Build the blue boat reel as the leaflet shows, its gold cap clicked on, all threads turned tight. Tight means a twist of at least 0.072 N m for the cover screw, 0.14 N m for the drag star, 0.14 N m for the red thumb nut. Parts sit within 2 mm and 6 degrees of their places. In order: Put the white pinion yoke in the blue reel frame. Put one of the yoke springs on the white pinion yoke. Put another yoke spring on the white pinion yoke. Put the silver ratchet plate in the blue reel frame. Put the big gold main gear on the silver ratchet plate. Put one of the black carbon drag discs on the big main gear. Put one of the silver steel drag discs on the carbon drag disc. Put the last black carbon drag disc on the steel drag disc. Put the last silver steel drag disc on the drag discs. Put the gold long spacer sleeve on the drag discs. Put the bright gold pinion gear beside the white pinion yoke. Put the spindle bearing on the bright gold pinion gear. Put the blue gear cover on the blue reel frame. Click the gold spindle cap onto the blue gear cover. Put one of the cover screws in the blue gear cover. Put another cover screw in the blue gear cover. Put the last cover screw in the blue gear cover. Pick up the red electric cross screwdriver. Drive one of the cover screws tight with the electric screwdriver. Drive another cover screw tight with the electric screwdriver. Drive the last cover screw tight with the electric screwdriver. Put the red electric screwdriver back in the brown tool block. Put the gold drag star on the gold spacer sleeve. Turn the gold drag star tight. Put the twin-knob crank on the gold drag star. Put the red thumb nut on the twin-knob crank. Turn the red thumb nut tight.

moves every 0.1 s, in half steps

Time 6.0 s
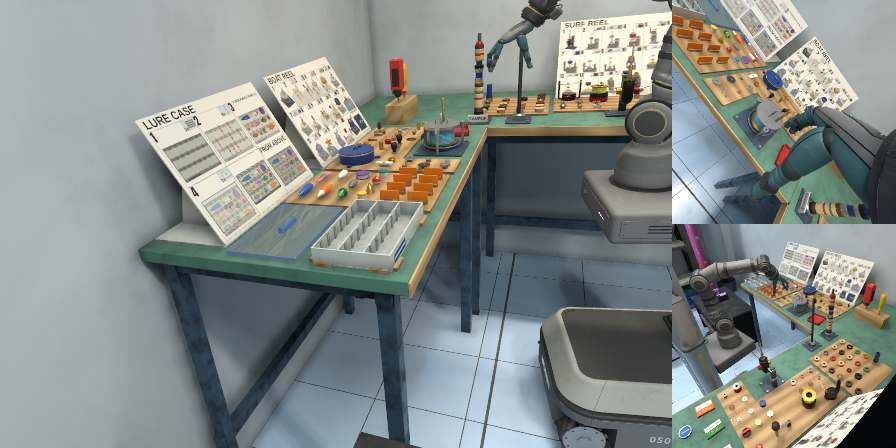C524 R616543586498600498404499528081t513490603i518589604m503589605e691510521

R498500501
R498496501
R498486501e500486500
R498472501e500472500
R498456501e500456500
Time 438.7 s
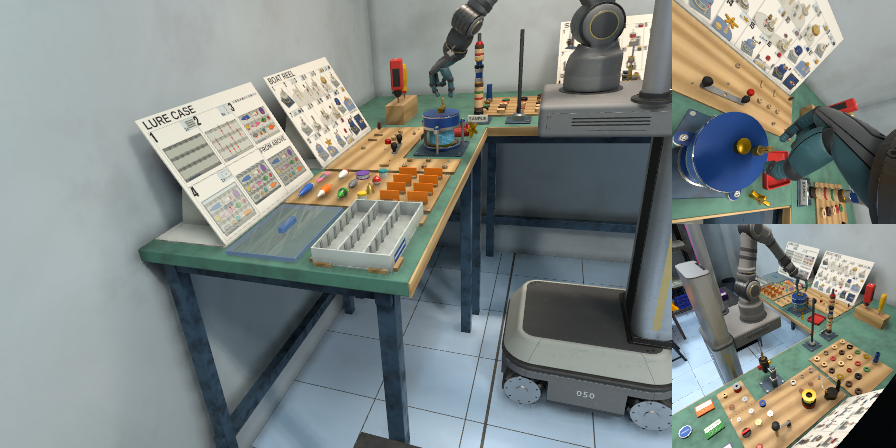C524 R574559602513599507442502582022t512515605i512562605m505537562e645461572

hold
hold
hold
hold
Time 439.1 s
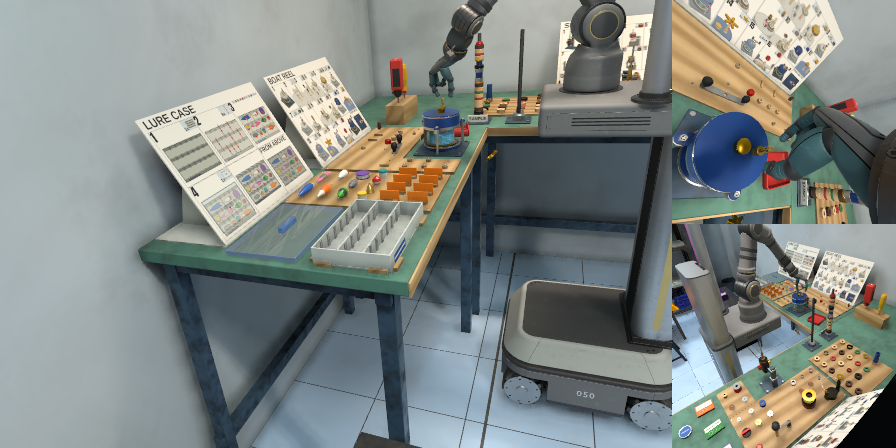C524 R574559602513599507442502582022t512515605i512562605m505537562e645461572

hold
hold
hold
hold
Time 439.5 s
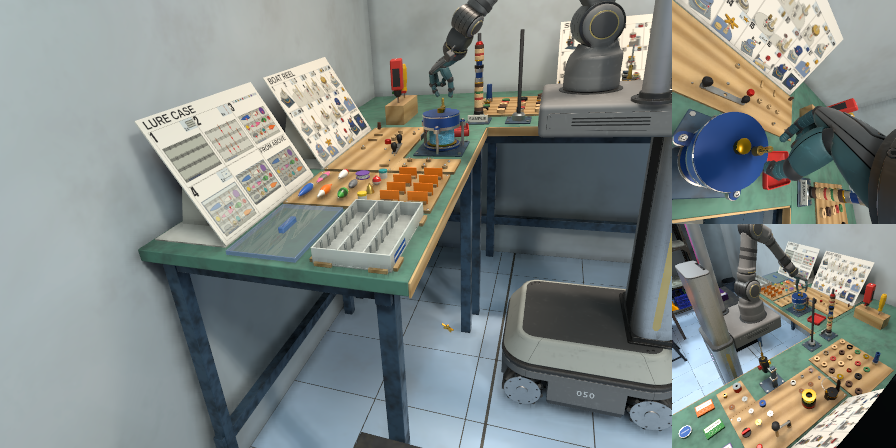C524 R574559602513599507442502582022t512515605i512562605m505537562e645461572

hold
hold
hold
hold
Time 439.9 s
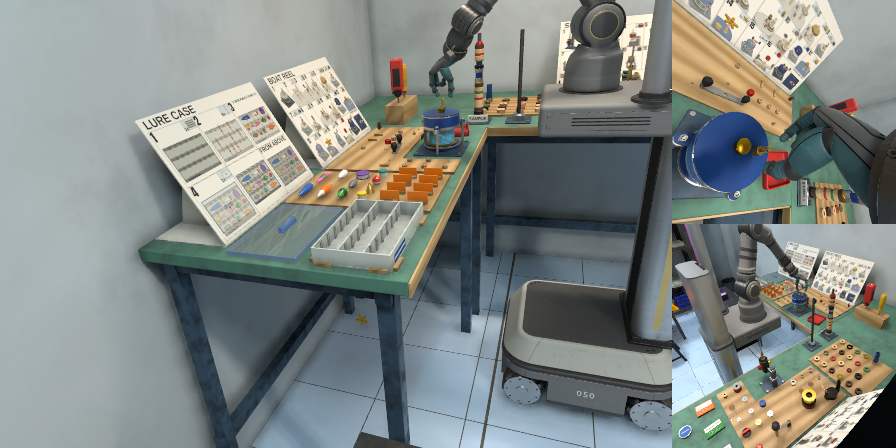C524 R574559602513599507442502582022t512515605i512562605m505537562e645461572

hold
hold
hold
hold
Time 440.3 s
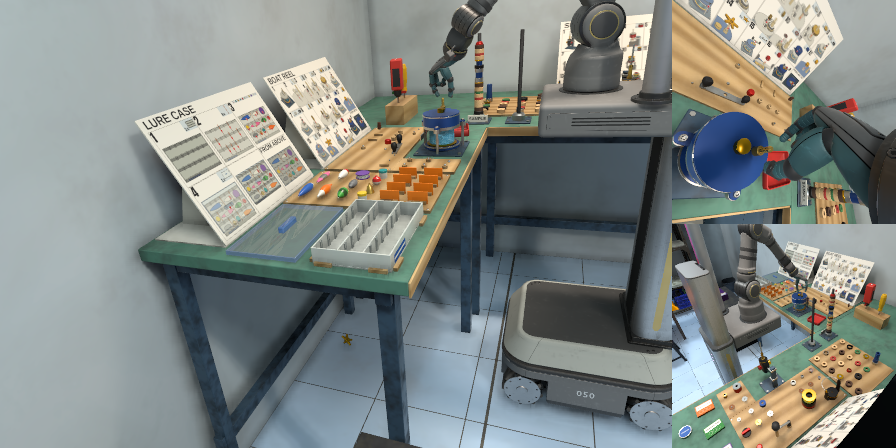C524 R574559602513599507442502582022t512515605i512562605m505537562e645461572

hold
hold
hold
hold
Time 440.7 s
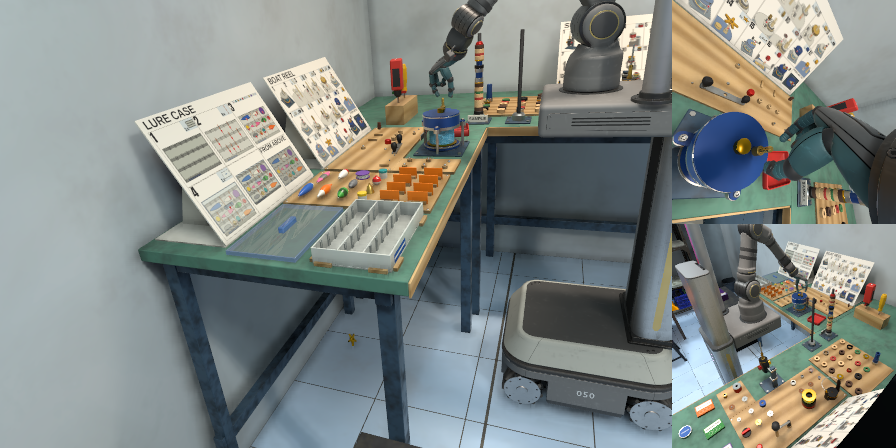C524 R574559602513599507442502582022t512515605i512562605m505537562e645461572

hold
hold
hold
hold
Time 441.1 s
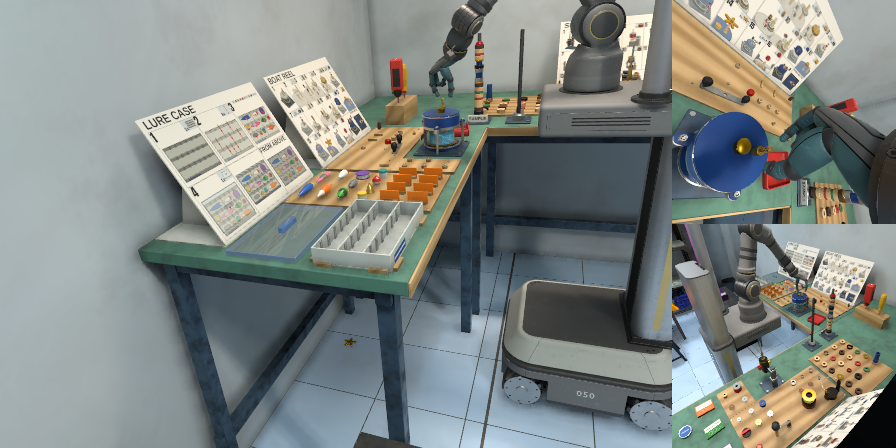C524 R574559602513599507442502582022t512515605i512562605m505537562e645461572

hold
R501478502499500506500
R501454502495502513500
R504436502490504521500
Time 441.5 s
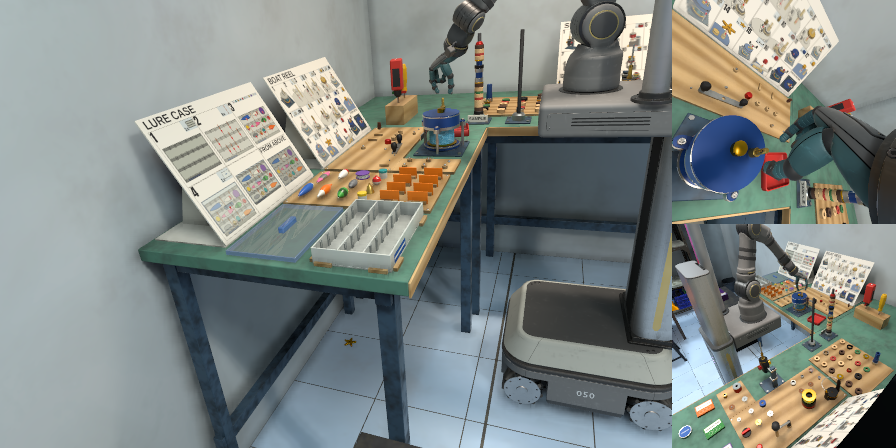C524 R574555602509599505443501582022t512515605i512562605m505537562e647460572

R504434502488504528500
R504450502489504522500
R502472503493502514500
R501488502
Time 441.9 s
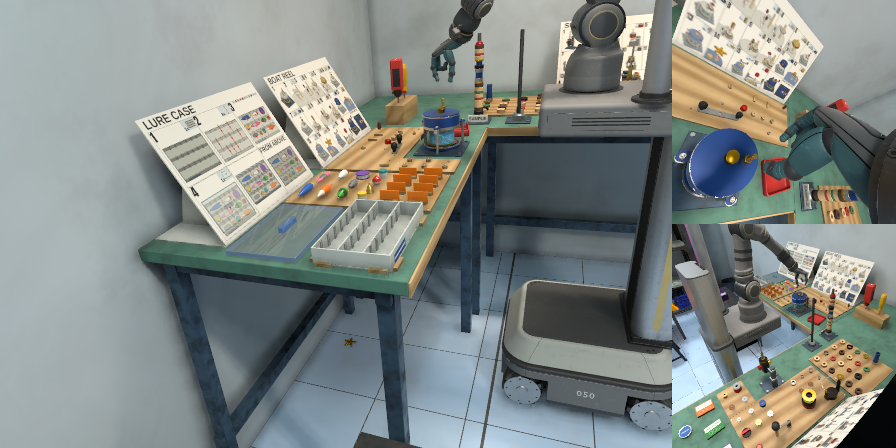C524 R574548602498600500444499583022t512515605i512562605m505537562e656458570

hold
hold
hold
B497502500
B488506500
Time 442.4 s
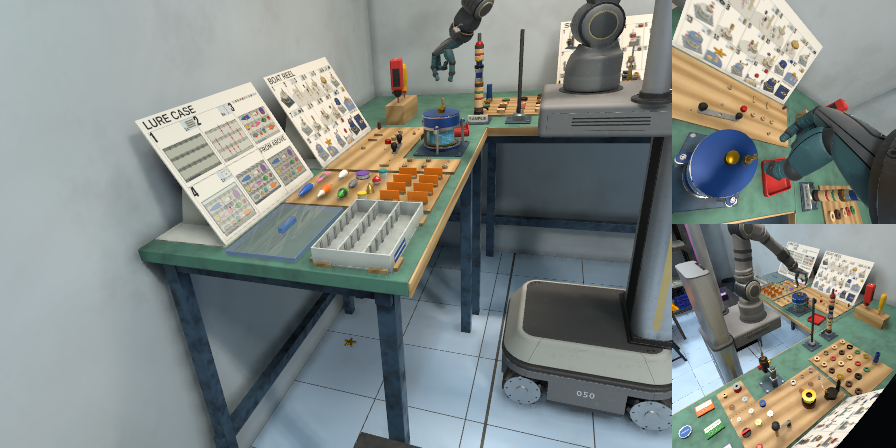C524 R575548602497600500444499583022t512515605i512562605m505537562e657458570

B475512500
B462518500
B453523500
B447527499
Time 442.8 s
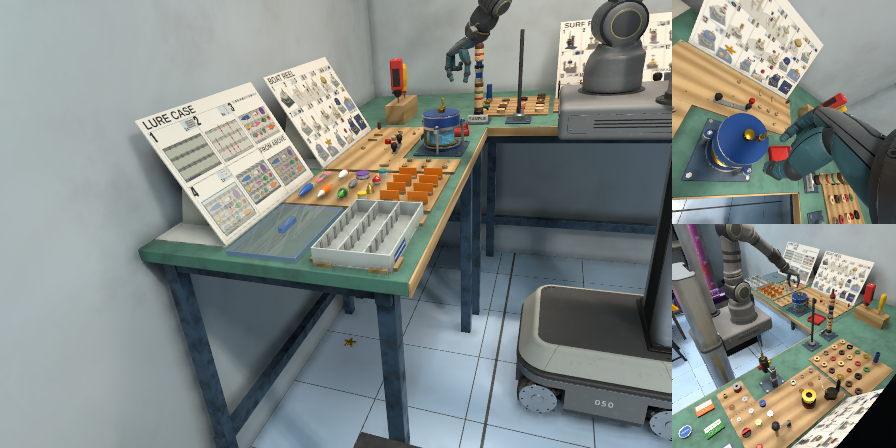C524 R585548590497600500444499583022t512515605i512562605m505537562e667458558

B444528499
B444528500
B449525500
B458521500
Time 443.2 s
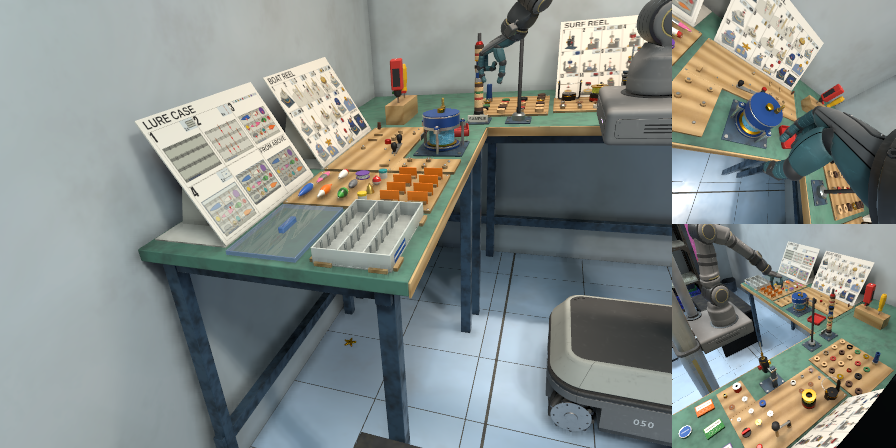C524 R601547570497600500444498583022t512515605i512562605m505537562e684458539

B469515500
B482509500
hold
hold
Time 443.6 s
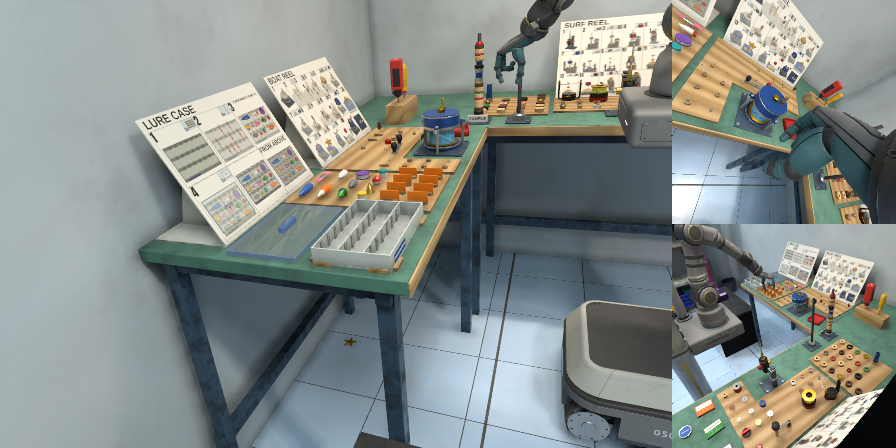C524 R607547563497600500444498583022t512515605i512562605m505537562e690458531

hold
hold
hold
hold
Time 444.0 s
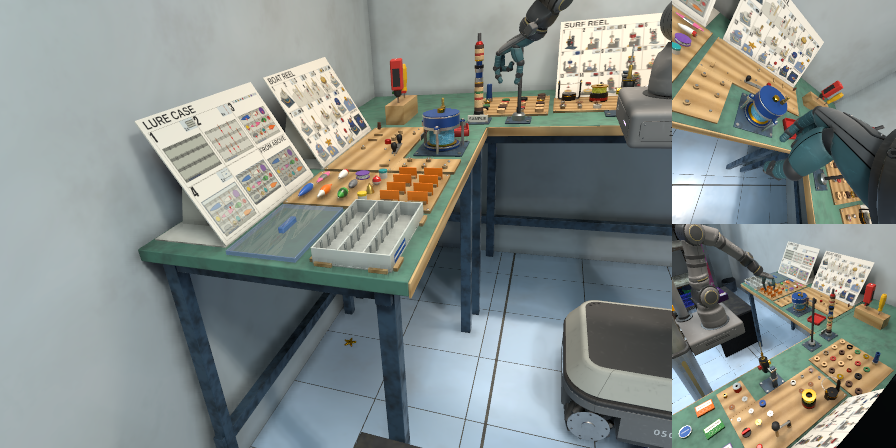C524 R607548563497600500444499583022t512515605i512562605m505537562e690458531

hold
R504500499500514500500
R508500497500528500500
R512500497500538500500
R514498495500542500500
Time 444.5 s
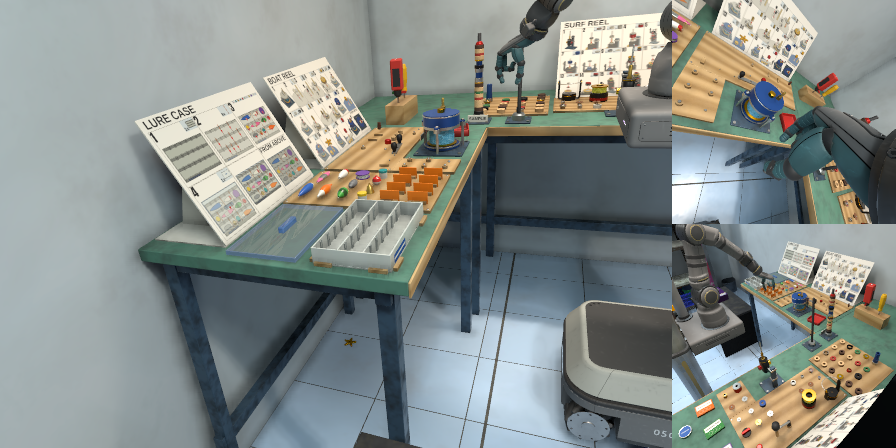C524 R608548563497600500454499589022t512515605i512562605m505537562e689458531

R514498495500544500500
R514498495500546500500
R514500495500546500500
R514500495500546500500
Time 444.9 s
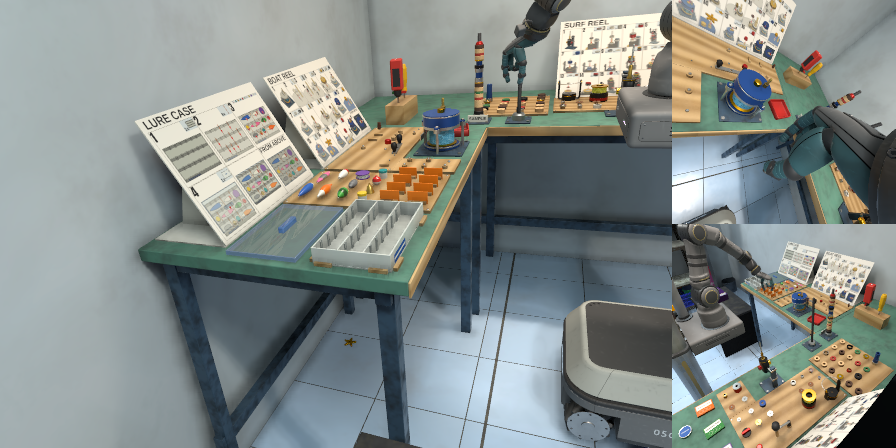C524 R611547562497600501476499597022t512515605i512562605m505537562e686459531

R514500493500544500500
R514500493500542500500
R509500496500532500500
hold
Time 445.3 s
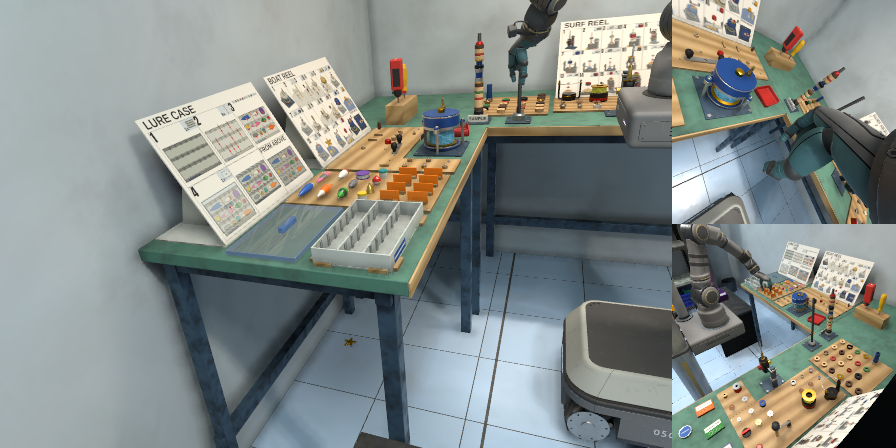C524 R614547561497600501499498600022t512515605i512562605m505537562e683459531

hold
hold
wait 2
R501502502
R501510502e500510500
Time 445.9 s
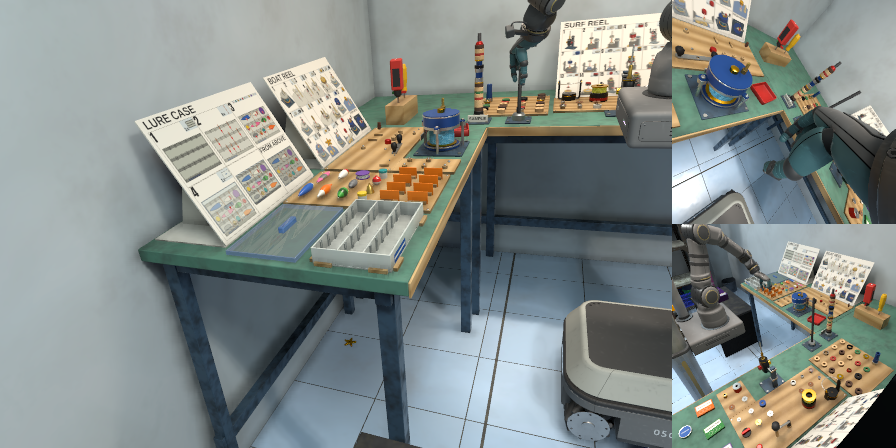C524 R614548561497600502502498600022t512515605i512562605m505537562e683459531

R501518502e502518499
R498528501e502530499
R498536501e502538499
R498544501e500546500
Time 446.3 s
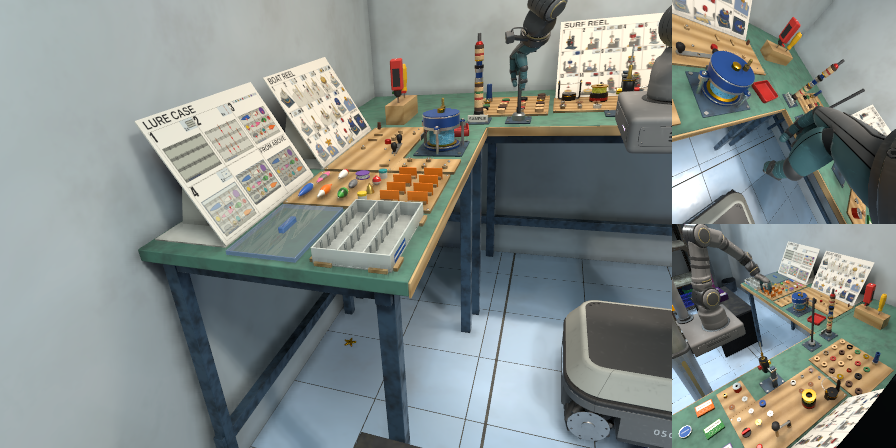C524 R614551561497600502502499600022t512515605i512562605m505537562e683463531

R501554502e498552501
R501562502e497556502
R501568502e494558502
R498566501e496558501
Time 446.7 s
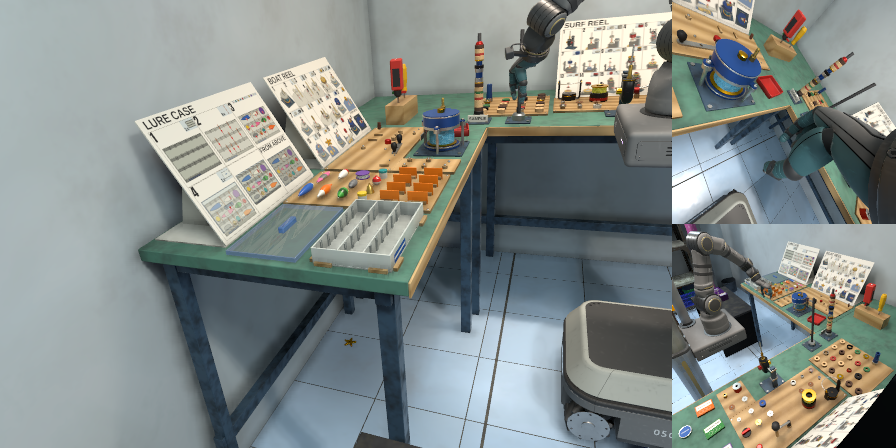C524 R614560561497600502502498600022t512515605i512562605m505537562e682471531

R499562503e497558499
R499558503e500558500
R501556502e502558499
R500556500e502558499
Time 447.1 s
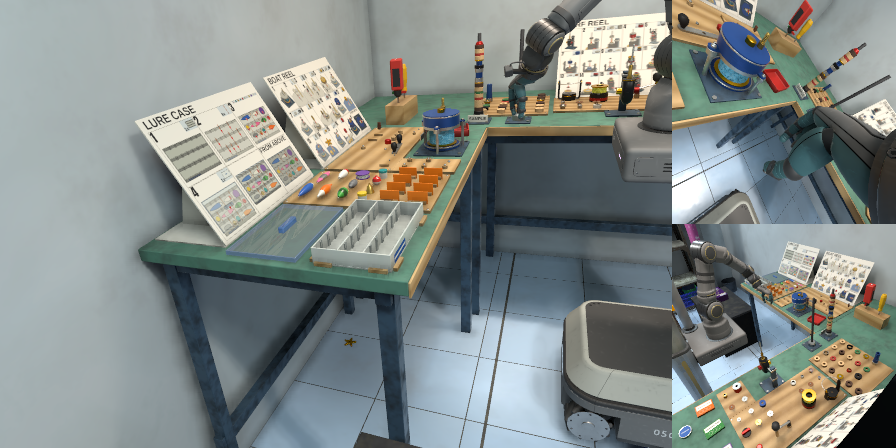C524 R614570561497600502502498600022t512515605i512562605m505537562e682480531

R500558500e500558500
R498560501e498558501
R499558503e500558500
R499558503e500558500
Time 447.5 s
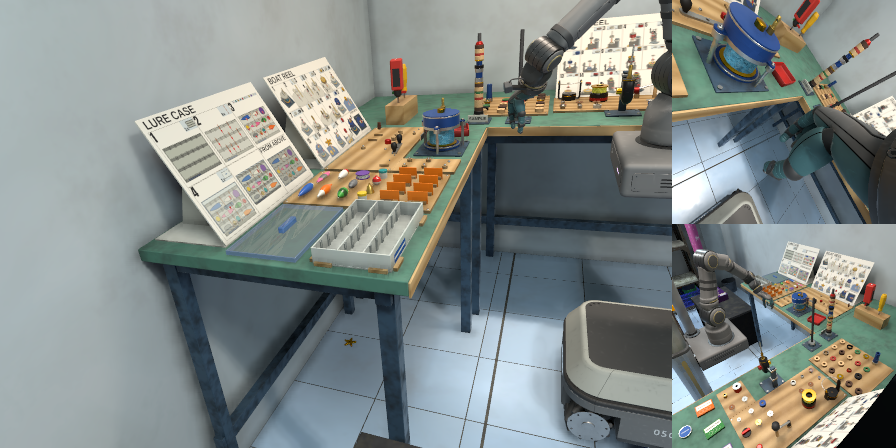C524 R614579561497600502502498600022t512515605i512562605m505537562e682489531

R500556500e500558500
R500556500e500558500
R500556500e503558501
R499558503e500560500
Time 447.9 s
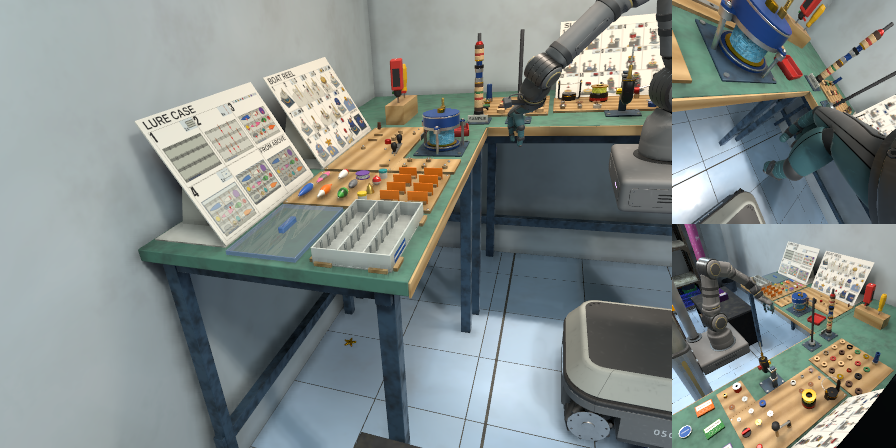C524 R614588561497600502502498600022t512515605i512562605m505537562e682498531

R499558503e500560500
R499560503e500560500
R500560500e500560500
R500558500e500560500
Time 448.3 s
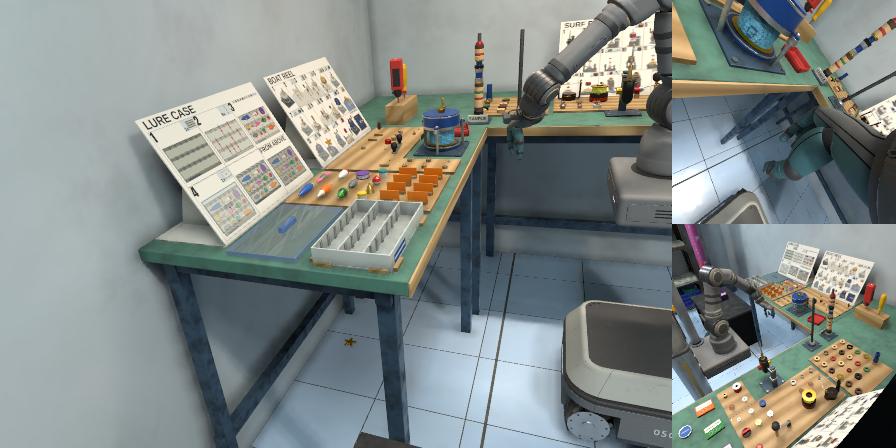C524 R614597561497600502502499600022t512515605i512562605m505537562e682507531

R500560500e500558500
R501558502e500558500
R499556503e500558500
R499558503e500558500
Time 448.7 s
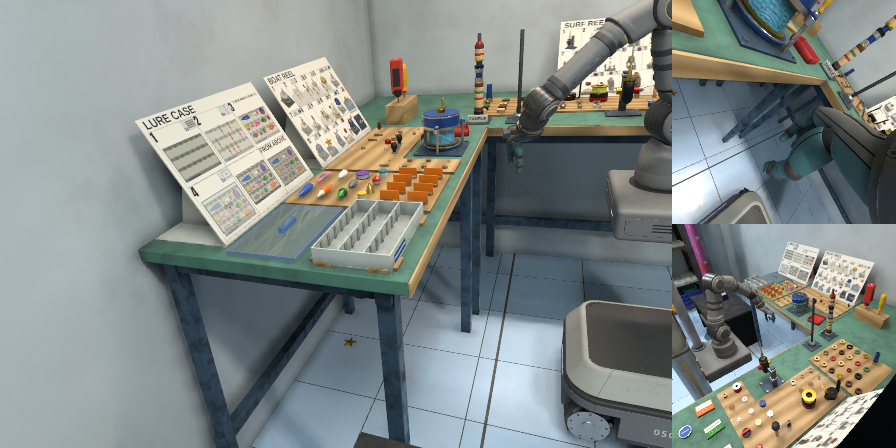C524 R614606561497600502502498600022t512515605i512562605m505537562e682517531

R498558501e500558500
R500558500e500558500
R500556500e500558500
R501556502e502558499
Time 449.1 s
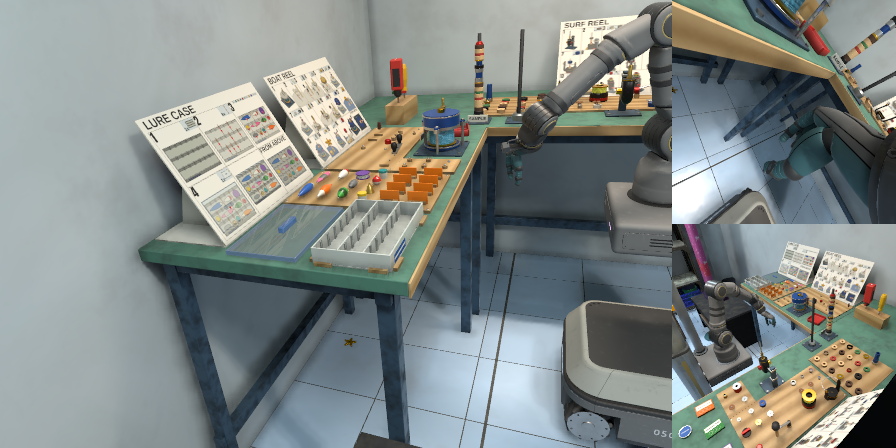C524 R614615561497600502502498600022t512515605i512562605m505537562e682525531

R501556502e502558499
R501558502e500558500
R500556500e500558500
R498558501e498558501
